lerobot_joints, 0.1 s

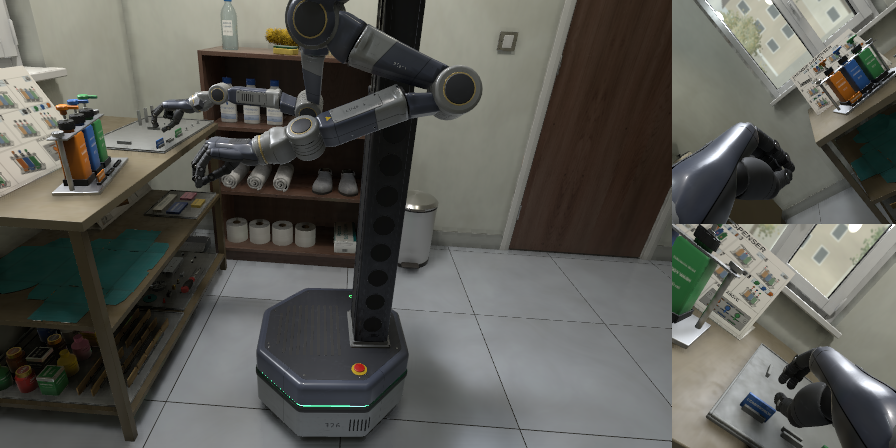R joints 72 27 -69 82 27 -26 -2, 602 -340 829, 48 -2 -88, 87 -4 48, 14, tips 16 47 122, 21 76 125, 4 76 125, -10 38 59, -22 37 54. L joints -14 -63 24 128 -41 8 61, 306 270 881, 58 -2 -82, -82 2 -58, 0, tips 14 -48 123, 21 -55 125, 4 -51 125, -13 -51 122, -28 -53 109. Torso joints 576. Base. Camera 74 1094 1199, -5 -89 -45, -100 3 5
{"right_j1.pos": 71.5, "right_j2.pos": 26.6, "right_j3.pos": -69.2, "right_j4.pos": 82.5, "right_j5.pos": 26.9, "right_j6.pos": -26.3, "right_j7.pos": -2.2, "right_grip.pos": 15, "right_thumb_x.pos": 16.5, "right_thumb_y.pos": 47.0, "right_thumb_z.pos": 121.6, "right_index_x.pos": 20.6, "right_index_y.pos": 76.0, "right_index_z.pos": 125.2, "right_middle_x.pos": 4.0, "right_middle_y.pos": 76.5, "right_middle_z.pos": 125.1, "right_ring_x.pos": -9.9, "right_ring_y.pos": 37.7, "right_ring_z.pos": 59.2, "right_little_x.pos": -21.6, "right_little_y.pos": 37.3, "right_little_z.pos": 54.5, "left_j1.pos": -13.8, "left_j2.pos": -63.4, "left_j3.pos": 23.8, "left_j4.pos": 128.0, "left_j5.pos": -40.5, "left_j6.pos": 8.3, "left_j7.pos": 60.9, "left_grip.pos": 0, "left_thumb_x.pos": 14.2, "left_thumb_y.pos": -48.2, "left_thumb_z.pos": 122.6, "left_index_x.pos": 21.1, "left_index_y.pos": -55.2, "left_index_z.pos": 125.5, "left_middle_x.pos": 4.0, "left_middle_y.pos": -50.7, "left_middle_z.pos": 125.4, "left_ring_x.pos": -12.7, "left_ring_y.pos": -51.1, "left_ring_z.pos": 121.7, "left_little_x.pos": -27.6, "left_little_y.pos": -52.9, "left_little_z.pos": 109.5, "t1.pos": 576.3, "forward.pos": 0.0, "left.pos": 0.0, "turn_left.pos": 0.0}

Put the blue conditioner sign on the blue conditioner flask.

{"right_j1.pos": 71.9, "right_j2.pos": 26.6, "right_j3.pos": -70.8, "right_j4.pos": 81.0, "right_j5.pos": 26.7, "right_j6.pos": -24.3, "right_j7.pos": -1.6, "right_grip.pos": 15, "right_thumb_x.pos": 16.2, "right_thumb_y.pos": 46.3, "right_thumb_z.pos": 121.6, "right_index_x.pos": 20.6, "right_index_y.pos": 75.9, "right_index_z.pos": 125.2, "right_middle_x.pos": 4.2, "right_middle_y.pos": 76.9, "right_middle_z.pos": 125.5, "right_ring_x.pos": -10.1, "right_ring_y.pos": 37.9, "right_ring_z.pos": 59.1, "right_little_x.pos": -20.8, "right_little_y.pos": 37.4, "right_little_z.pos": 54.9, "left_j1.pos": -13.9, "left_j2.pos": -63.5, "left_j3.pos": 23.8, "left_j4.pos": 128.1, "left_j5.pos": -40.5, "left_j6.pos": 8.2, "left_j7.pos": 60.9, "left_grip.pos": 0, "left_thumb_x.pos": 16.3, "left_thumb_y.pos": -54.4, "left_thumb_z.pos": 120.4, "left_index_x.pos": 20.3, "left_index_y.pos": -47.4, "left_index_z.pos": 122.7, "left_middle_x.pos": 3.7, "left_middle_y.pos": -48.3, "left_middle_z.pos": 124.4, "left_ring_x.pos": -12.6, "left_ring_y.pos": -51.2, "left_ring_z.pos": 121.7, "left_little_x.pos": -27.6, "left_little_y.pos": -53.0, "left_little_z.pos": 109.5, "t1.pos": 575.8, "forward.pos": 0.2, "left.pos": -0.1, "turn_left.pos": 0.0}
